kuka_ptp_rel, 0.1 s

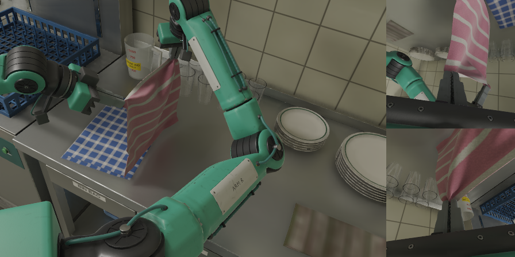R joints 68 57 -31 93 66 -105 19, 650 -481 306, 45 0 -89, 0 100 0, 2. L joints 95 1 -80 96 83 -46 15, 476 -297 306, 9 -81 -58, 100 10 1, 3. Torso joints 616. Camera -153 -229 831, 66 -28 -69, -31 -95 9

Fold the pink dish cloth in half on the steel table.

R: GRIP(4.1)
L: PTP_REL {A1 0.00, A2 -0.02, A3 -0.02, A4 0.00, A5 -0.04, A6 0.01, A7 0.05}
L: GRIP(4.2)
